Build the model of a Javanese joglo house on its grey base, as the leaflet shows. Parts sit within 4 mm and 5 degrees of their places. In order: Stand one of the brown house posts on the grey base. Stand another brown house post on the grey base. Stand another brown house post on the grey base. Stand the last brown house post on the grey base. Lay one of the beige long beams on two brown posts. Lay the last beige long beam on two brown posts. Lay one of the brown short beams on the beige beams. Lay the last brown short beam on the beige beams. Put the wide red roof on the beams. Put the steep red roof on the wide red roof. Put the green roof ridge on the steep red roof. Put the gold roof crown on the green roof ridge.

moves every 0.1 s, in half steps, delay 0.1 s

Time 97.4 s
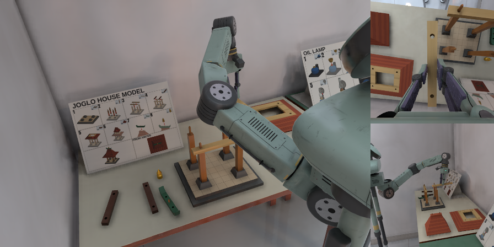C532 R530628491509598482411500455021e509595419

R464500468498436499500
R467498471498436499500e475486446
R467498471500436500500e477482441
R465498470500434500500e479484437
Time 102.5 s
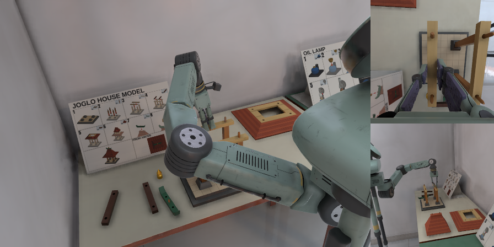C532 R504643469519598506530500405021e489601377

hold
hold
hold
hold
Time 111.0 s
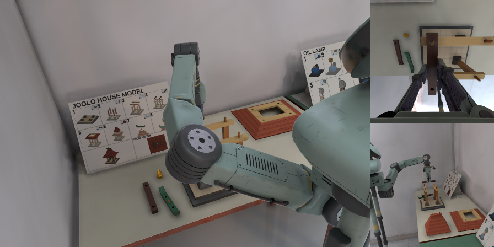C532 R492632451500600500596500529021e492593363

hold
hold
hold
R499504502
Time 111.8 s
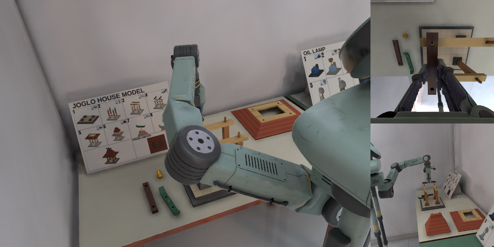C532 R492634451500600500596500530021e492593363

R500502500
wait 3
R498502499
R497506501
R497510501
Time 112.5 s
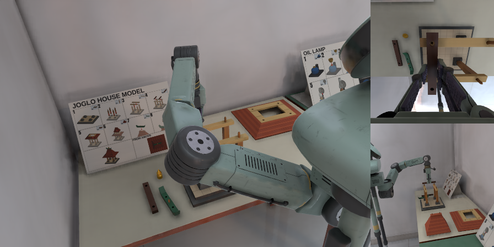C532 R492634451500600500596500529021e491594363

R499516502
R499522502
R499524502
R499520502
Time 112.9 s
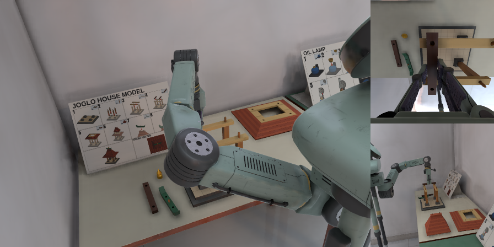C532 R492638451500600499596500529021e491595363

R498516499
hold
R500504500500498500500
R500504500
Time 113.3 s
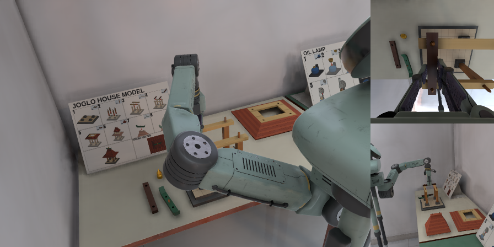C532 R492641452500600500596500529021e490596363

hold
hold
hold
R499504502500500500519
hold
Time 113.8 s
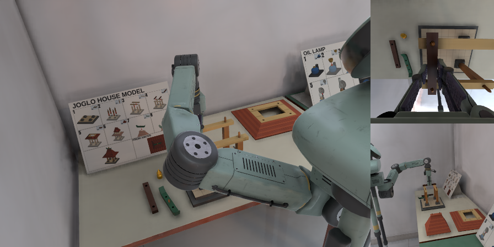C532 R492641451500600500595500530021e490596363

hold
hold
hold
hold
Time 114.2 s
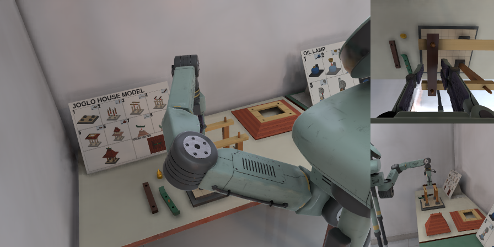C532 R492641452500600500595500530040e490596363

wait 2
R501486498
R497472497
R480452490
R458440481
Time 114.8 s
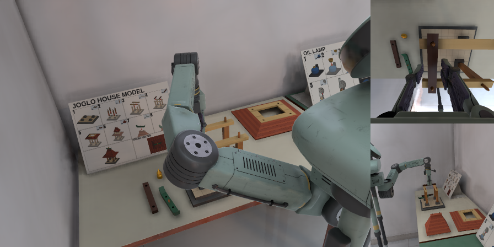C532 R491638451500600500595500530040e491595363

R429464468
R410506461500498500491
R406550461
R414578467499498502500
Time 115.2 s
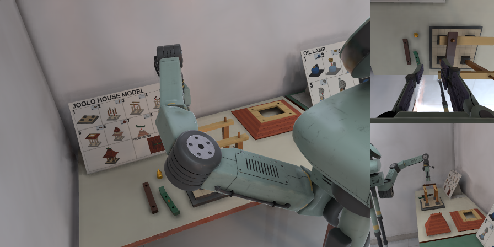C532 R478632445500600500595500531040e491595359

R423594470499498502500
R432598472
R434604471500498500500
R435602469502496501500
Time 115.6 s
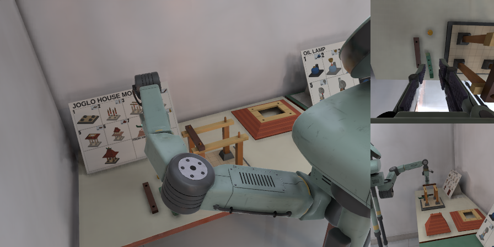C532 R461650438500600500595500532031e488605354

R445588475
R456572482
R470550490499500502500
R481530494
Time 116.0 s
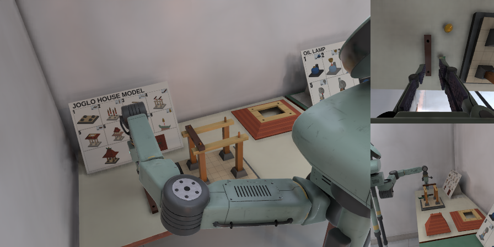C532 R449669433501600500594499533031e485616351

R493512497
hold
hold
hold
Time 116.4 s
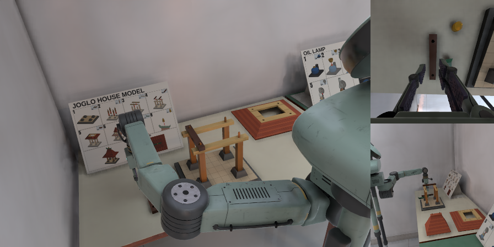C532 R446673432500600500594500533031e485618351

hold
R501514503
R503530503
R503548503
R501558503
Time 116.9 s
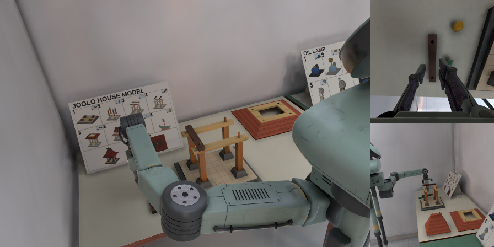C532 R447678433500600500594500534031e485619351

R499552502
R499538502
R499522502
R499514502502500501469
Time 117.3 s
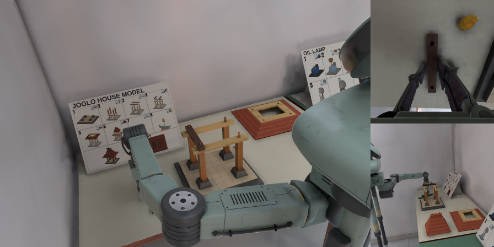C532 R447687433500600500594500533031e484624351

R499508502
R500504500500500500500
hold
hold
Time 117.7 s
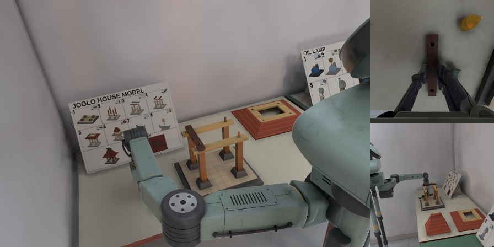C532 R447689433500600500594500533022e484625351

hold
R500500500
R502490501
R501472503
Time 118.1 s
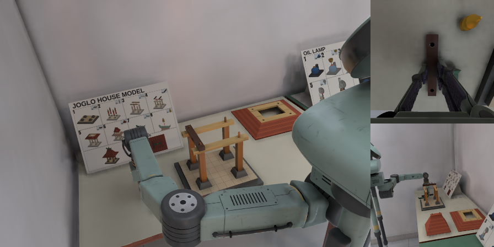C532 R447689433500600500594500533021e484625351

R501434503
R501400503
R499374502
R498368504
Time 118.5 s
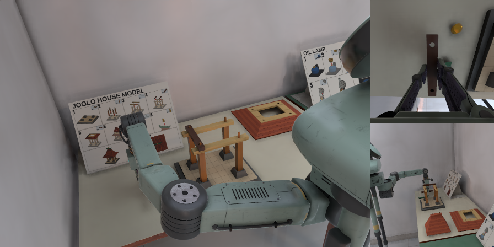C532 R447673434500600501594500534021e485618351

R500366504
R505376504
R501378503
R497390501
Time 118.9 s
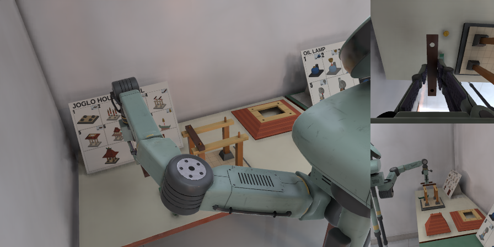C532 R447645434500600501594500533021e487605355

R498422499
R501456498
R501480498
hold
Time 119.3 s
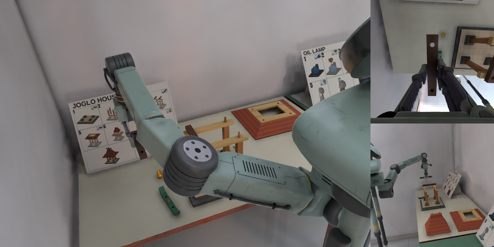C532 R447630434500600500594500533021e490597360

hold
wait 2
B500499500
B499496500
B498491500
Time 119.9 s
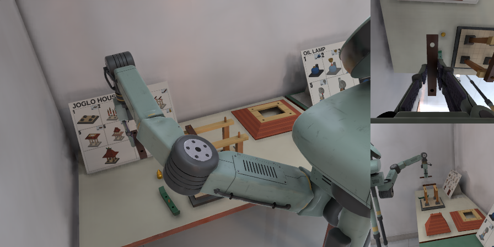C532 R447629434500600500594500533021e490597360

B498485500
B497479500
B496473500
B495467500
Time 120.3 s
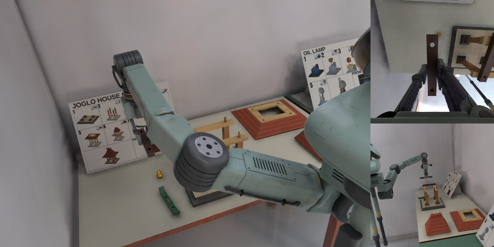C532 R454630436500600500594500533021e496597361

B495463499
B494461499
B494459500
B494458500
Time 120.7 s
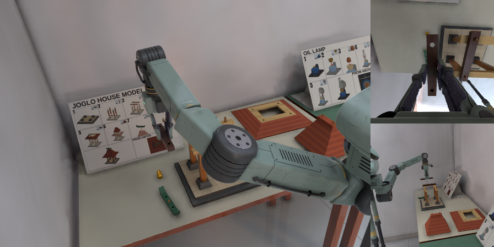C532 R470629441500600500594500533021e511597366

B494458500
B494459500
B495462500
B495466499
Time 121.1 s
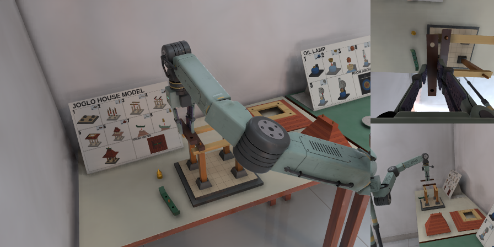C532 R487629446500600500594500533021e528597371

B496471499
B496474500
B497480500
B498487500
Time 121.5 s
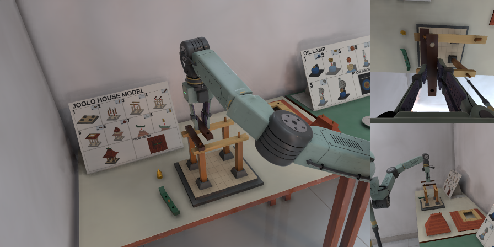C532 R499629450500600500594500533021e541597376

B499493500
hold
hold
hold
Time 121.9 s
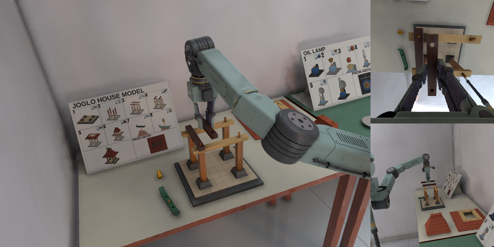C532 R502629451500600500594500533021e545597377

R518500509
R542500519
R576498536500504500500
R598496547500506500500
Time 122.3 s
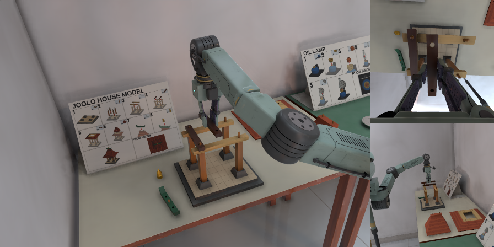C532 R507629454500600500594500533021e545596376

R588502543
R567512532501502498500
R534518516
R512516507
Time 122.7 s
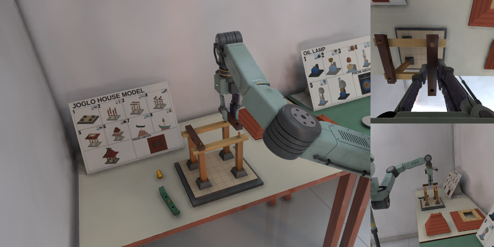C532 R525631462499600500595501530021e546594377

R501508503
hold
R500500500
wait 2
R500504500
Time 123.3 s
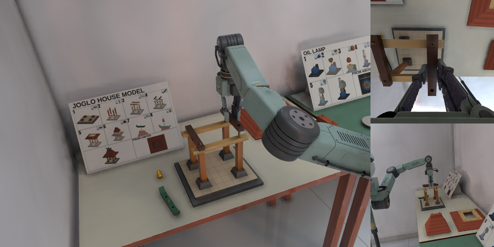C532 R525632462500600501595500530021e545595377

R502506501
R500512500
R501514498
R499516497
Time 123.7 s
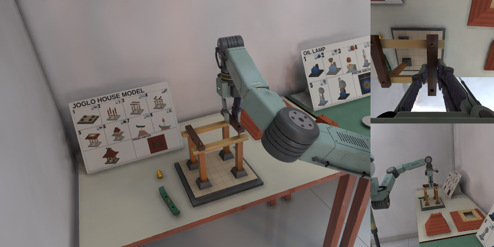C532 R525634463500600500595500530021e545596377

R498516499
R498520499
R500524500
R500522500
